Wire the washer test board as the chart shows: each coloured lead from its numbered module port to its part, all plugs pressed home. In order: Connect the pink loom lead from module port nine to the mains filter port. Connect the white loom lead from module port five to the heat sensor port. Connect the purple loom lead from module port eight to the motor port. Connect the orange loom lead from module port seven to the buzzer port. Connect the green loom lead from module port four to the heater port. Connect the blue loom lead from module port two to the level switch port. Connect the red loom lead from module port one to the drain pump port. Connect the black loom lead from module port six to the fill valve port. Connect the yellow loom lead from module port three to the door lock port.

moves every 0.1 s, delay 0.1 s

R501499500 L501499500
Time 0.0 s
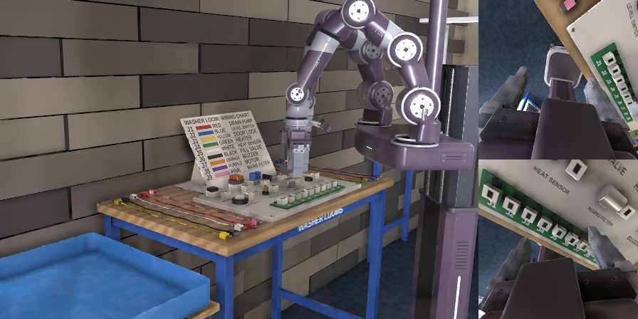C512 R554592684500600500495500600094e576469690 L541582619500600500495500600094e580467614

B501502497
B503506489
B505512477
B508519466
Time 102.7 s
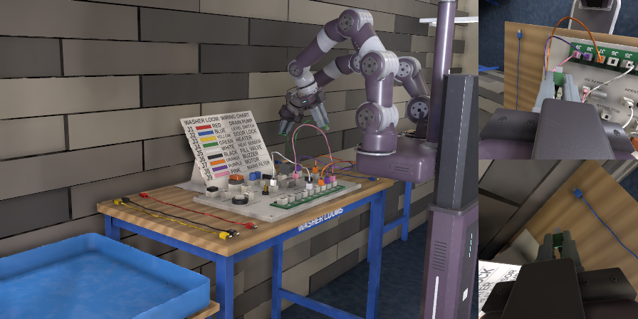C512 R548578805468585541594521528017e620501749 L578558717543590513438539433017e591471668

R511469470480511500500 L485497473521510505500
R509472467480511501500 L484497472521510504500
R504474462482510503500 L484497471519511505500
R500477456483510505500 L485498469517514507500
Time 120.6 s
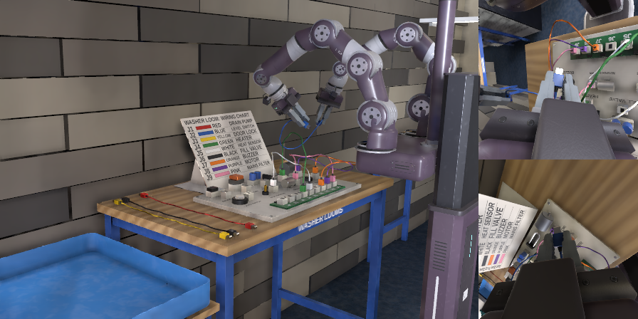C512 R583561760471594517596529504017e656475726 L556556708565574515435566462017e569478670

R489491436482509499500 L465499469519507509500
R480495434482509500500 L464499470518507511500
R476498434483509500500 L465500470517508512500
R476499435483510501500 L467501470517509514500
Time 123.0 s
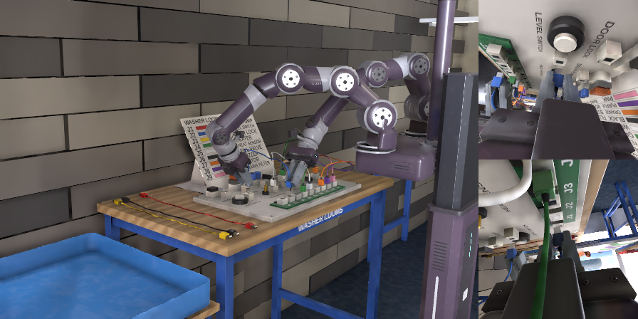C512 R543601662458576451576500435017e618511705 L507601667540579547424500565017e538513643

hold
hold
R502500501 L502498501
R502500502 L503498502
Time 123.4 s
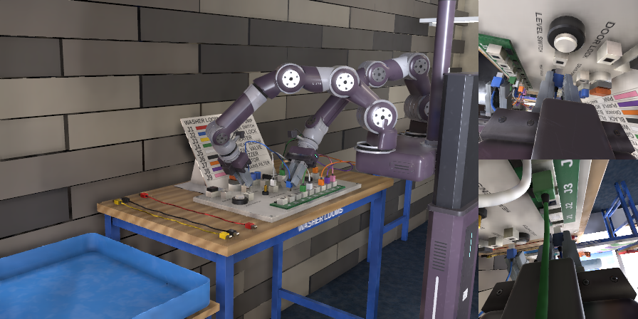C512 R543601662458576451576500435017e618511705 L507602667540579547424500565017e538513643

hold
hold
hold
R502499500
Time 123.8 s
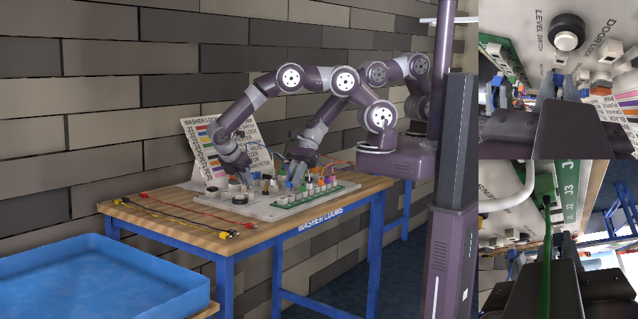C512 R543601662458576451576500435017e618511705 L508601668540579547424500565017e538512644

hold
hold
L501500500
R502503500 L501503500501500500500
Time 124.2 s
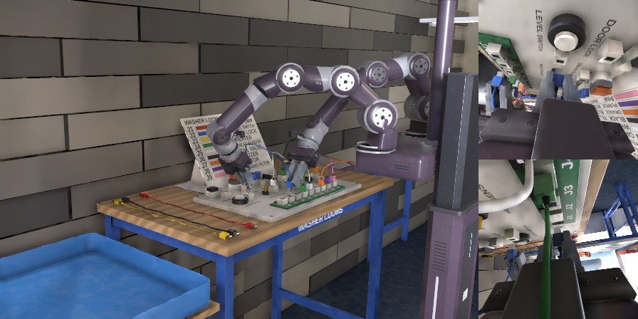C512 R543601662458576451576500435017e618511705 L508602668540579547424500565017e538513644

R503508500 L500507500
R502512500 L500511500
R501513500500501501500 L501512500
R502514500 L502512500
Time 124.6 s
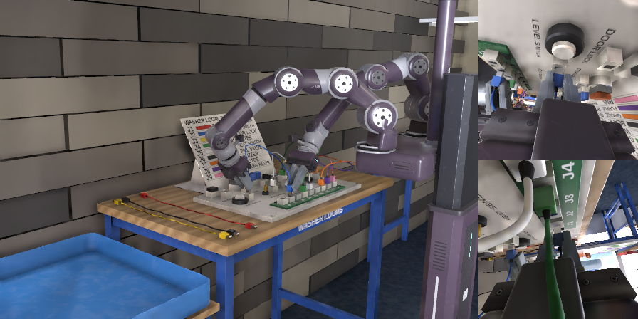C512 R543606662458576451576500435017e617515705 L507605667541577548424500565017e536516643

R502514500 L501513501500500501500
R502513500
R502510500 L501505501
R502508500 L501505501
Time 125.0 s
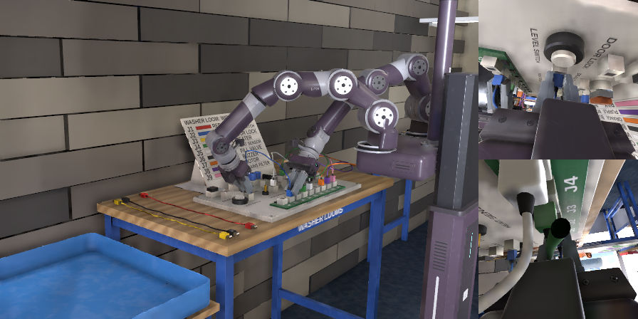C512 R543608662456575450575501434017e617518705 L507608667541578548424499565017e536519643

L501506501
hold
hold
hold
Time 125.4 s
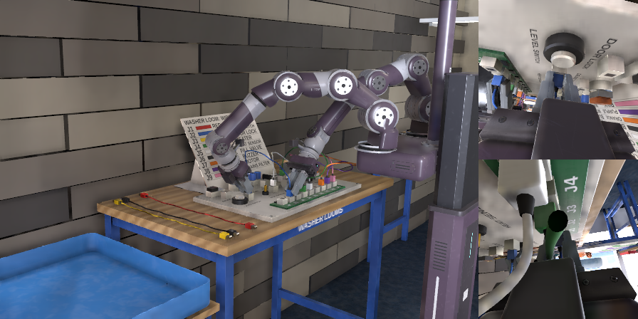C512 R543608662456575450575501434017e617518705 L507608667541577549424499565017e535519643

hold
R502505500 L501503501
R502502500501500498515 L501501501499500501515
R502502500501500498509 L501501500499500501509
hold
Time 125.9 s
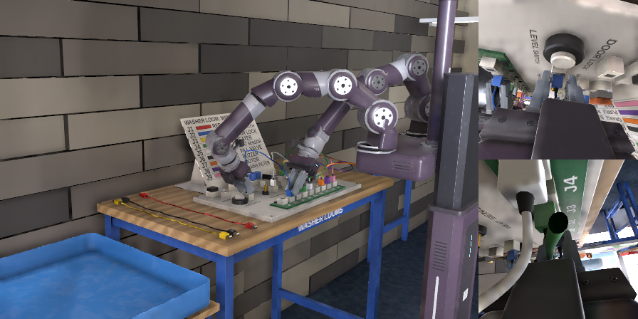C512 R544609662457576451575500434032e617518705 L507609667541577549424499565032e536519643

R502498500
R503496501 L501495500
R506486505 L498484496
R509473508 L494471491
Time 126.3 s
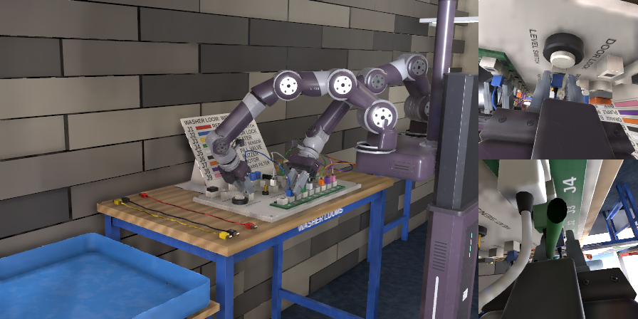C512 R544608662458576451575500434026e617517704 L507608667540578548424499565026e536518643

R509457508 L494457493
R506446506500499500506 L496448497500500500506
R503441503500499500500 L499445498
R500441499 L500443498
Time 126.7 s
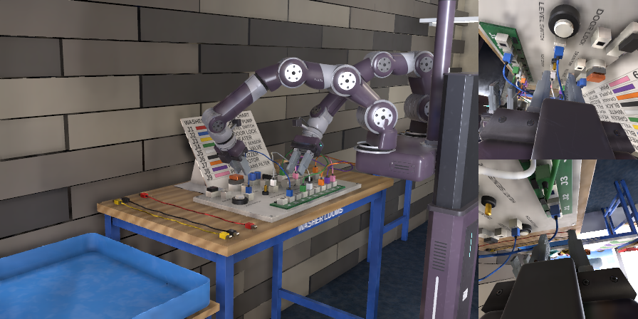C512 R547585665457576451576500434032e624498708 L504585664540578548424499565032e540505642

R497442497 L500442499
R494444497 L499442498
R490453497 L497450495
R488464497 L495462493
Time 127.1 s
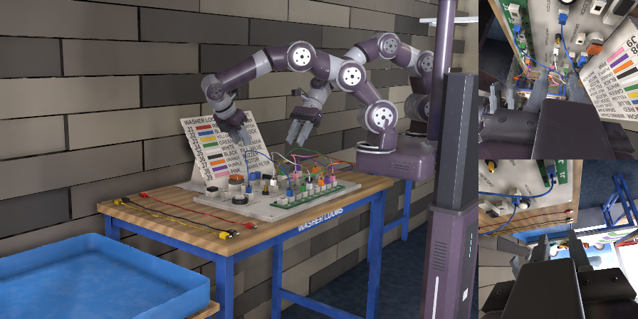C512 R544562664458576451576500435032e627485708 L503561663540578548424499565032e545496642

R492480498 L497480495
R498493499 L500494499
hold
hold
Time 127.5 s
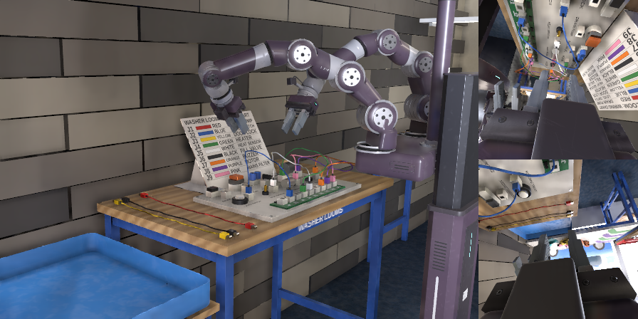C512 R541558663458576451576500435032e626484708 L501557662540578548424499565032e545495641

hold
hold
L501499500 B500502500
B500508500
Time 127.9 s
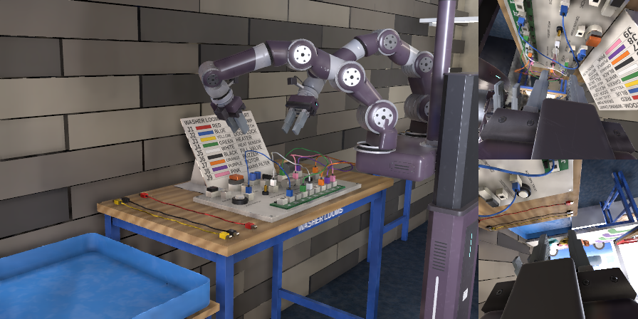C512 R541557663458576451576500435032e626484708 L502557662540578548424499565032e545495641

B500516500
B500524500
B500532500
B500539499
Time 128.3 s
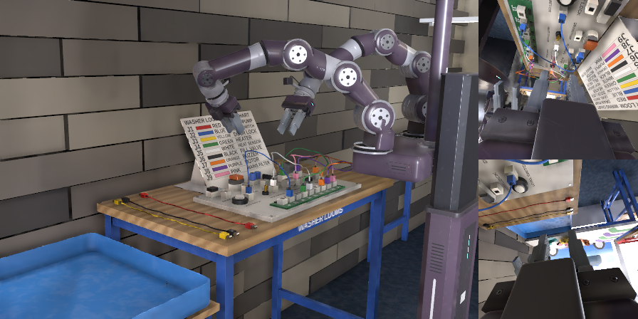C512 R535557656458576451576500435032e620484700 L495556654540578548424499565032e538496633

B500545499
B500551500
B500555500
B500558500
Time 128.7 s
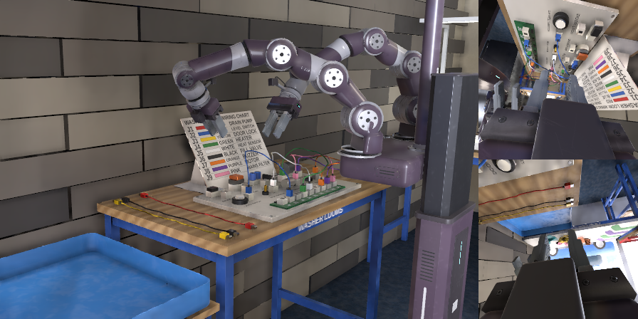C512 R520557639458576451576500435032e605484684 L481557638540578548424499565032e524496617

B500561500
B500563499
B500563499
B500561500
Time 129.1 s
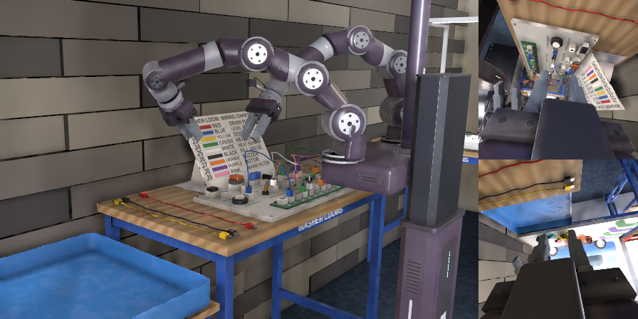C512 R505558621458576451576500434032e592484669 L465557620540578548424499565032e510496602

B499558500
B499555499
B500551499
B500545500
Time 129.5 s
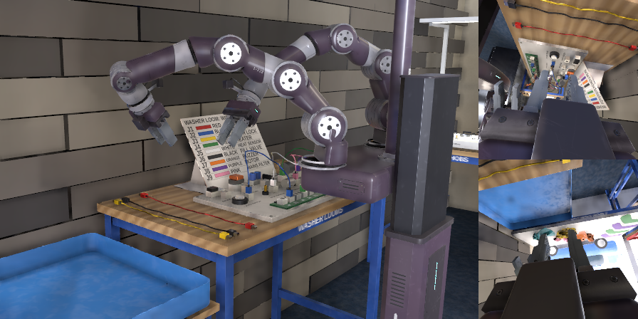C512 R488557602458576451575500434032e576484649 L449557601541578548424499565032e494495582

B500539500
B500532500
B500524500
B500516500
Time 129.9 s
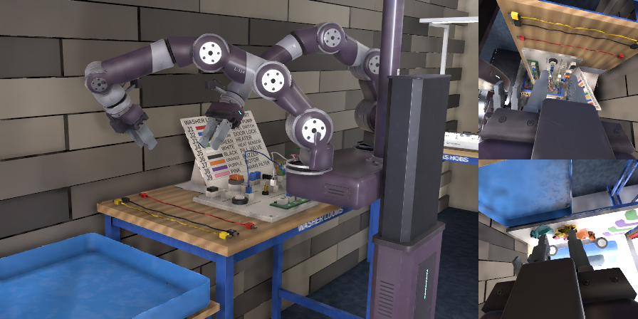C512 R477558590458576451575500434032e564483636 L438557589541578548424499565032e482495569

B500508500
hold
hold
hold
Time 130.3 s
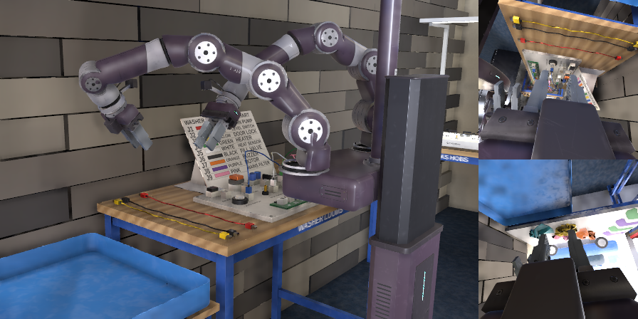C512 R476557588458576451575500434032e561483633 L436557587541578548424499565032e480495566

hold
R502500501506496504500 L500498503506493499500
R504500505511492509500 L500496509511487498500
R505500506513491511500 L501495510512485498500
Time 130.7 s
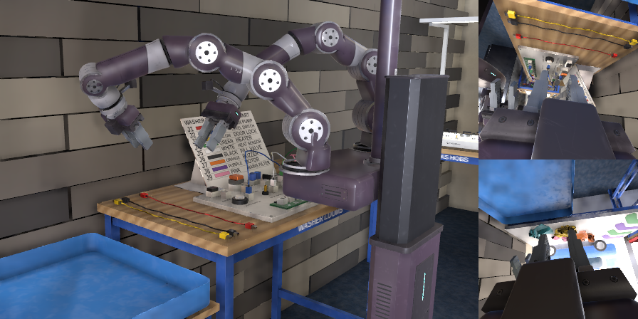C512 R476558589456577455579510439032e563483632 L436556588537573558418496558032e480495564

R505500507513491511500 L501495510513484498500
R505500507513490510500 L500495511513484497500
R505501506513490509500 L499495511512484496500
R505501507513490509500 L498495511511484495500
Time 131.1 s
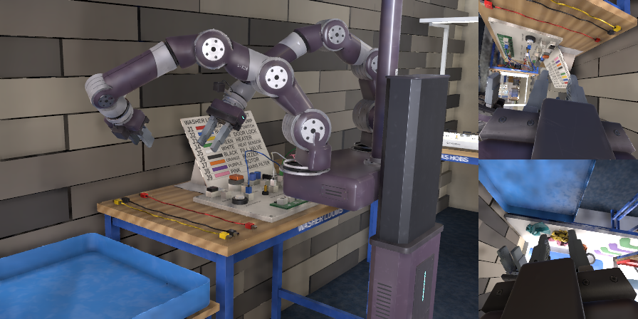C512 R478558591450578463583531454032e565481632 L435555593526561575408492538032e483493561

R506500508513490509500 L499495511512484495500
R507500508513490509500 L499494511511484494500
R507501507513490509500 L499494511510484493500
R506500507512490509500 L498495512510484493500
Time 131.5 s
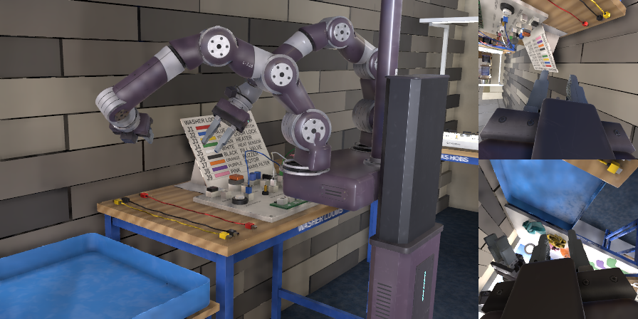C512 R480559595444578471583551478032e569479632 L434553598509544589401498511032e486491559

R507501508513489509500 L498495513510483493500
R509502511517484511500 L498494516512479490500
R510502513520480514500 L498493519514474486500
R511501514521478515500 L497493520513472484500
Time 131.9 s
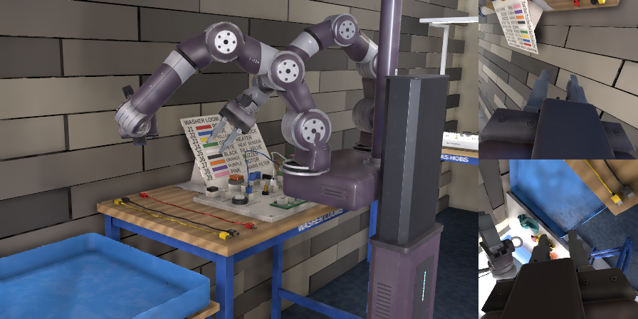C512 R483560598439575476576564506032e572478632 L433551604489530595402511485032e490489560

R513501513521477515500 L497494519511473484500
R512501512520477514500 L497495518509475484500
R511503512518477513500 L497496518508477485500
R511505512517477512500 L498497518507479485500
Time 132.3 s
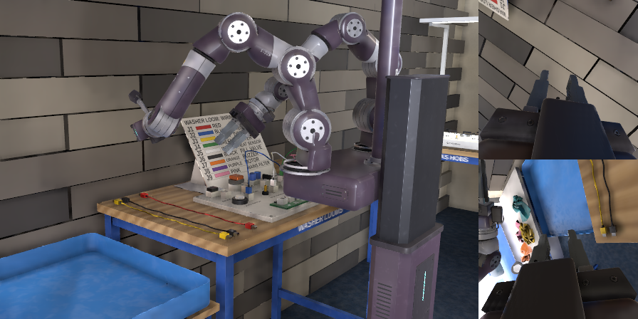C512 R488560603431568475551570551032e578477634 L431549612458522588421539453032e497483566

R512506510516477511500 L498497518507480485500
R512507509515477511500 L499497518507481485500
R512509508513477510500 L500497519507483485500
R511512507512477508500 L500498519507484484500
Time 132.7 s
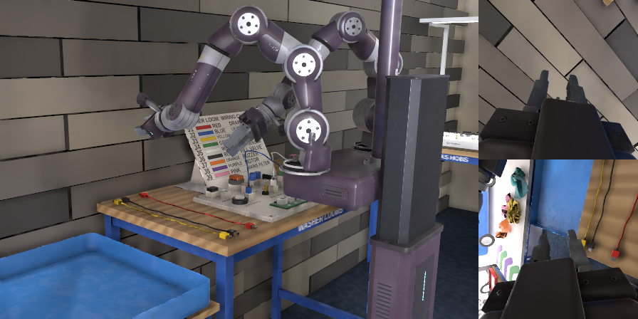C512 R493564608431563465511558581032e578476638 L430548621438526573453562438032e507477575

R510514505511476508500 L499499518508484484500
R509515502509476508500 L498501518509485484500
R508515500508476507500 L497502518510485483500
R507516499507475507500 L496503518510484482500
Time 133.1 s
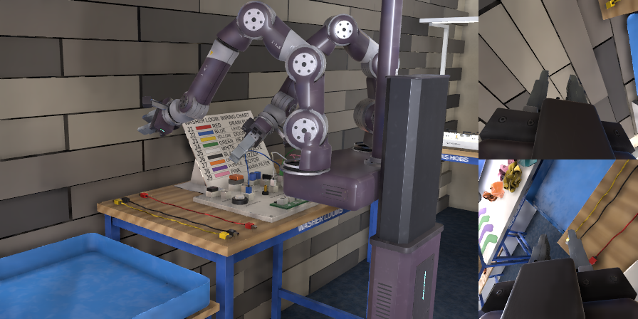C512 R497570609438562452479546586032e574477640 L429549628430534563482577439032e510475580

R506516498506474507500 L496505518511484481500
R506516497505473507500 L496506517512484481500
R506516497503472508500 L495507516513483480500
R506516497503471508500 L495508515514482479500
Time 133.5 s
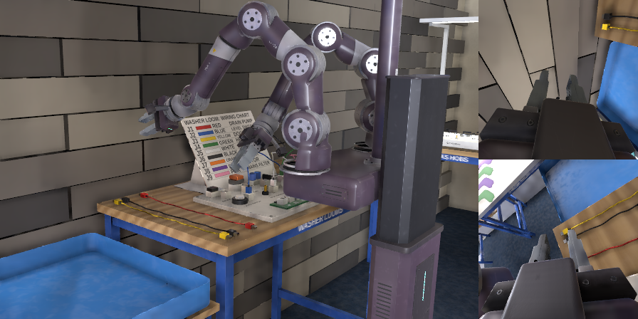C512 R499578607457561433436533570032e561485645 L426552637428547551526586457032e511475587

R507517498503470508500 L495510513514481479500
R507517497502469509500 L495511513515480479500
R507516497502468509500 L495511513516480478540
R508517498502467510500 L495512512516479477540
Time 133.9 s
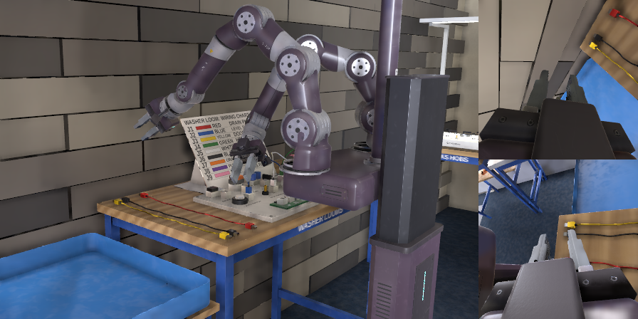C512 R501585606481560422410522539032e552492648 L424557642431559542558580485032e509476591

R507517499502467510500 L494512512515479478540
R506514501502472508500 L495510510513483482515
R505510501503478506500 L497508507510487486500
R505508501503481505500 L498505506509489488500
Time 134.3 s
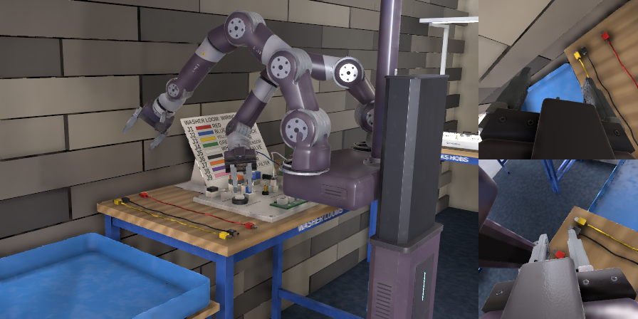C512 R503592606512563423401508491032e541503648 L420563647441572537581555523085e503480597

R505508501502482505500 L499505506508489489500
R505509501502481505500 L498506507508489489500
R504510502503481505500 L498507507508489488500
R504510502503481505500 L498506506509488488500
